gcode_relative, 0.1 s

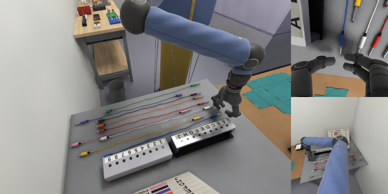R 639 276 40, -9 14 -99, -82 -57 -1, 21, tips 0 -22 159, 15 21 160, -15 21 160. Base. Camera 1154 -40 652, -66 -17 -73, -19 98 -5

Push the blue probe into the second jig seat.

G91 G1 X4.8 Y-8.6 Z0.0 A0.0 B0.1 C-0.5 S20.7
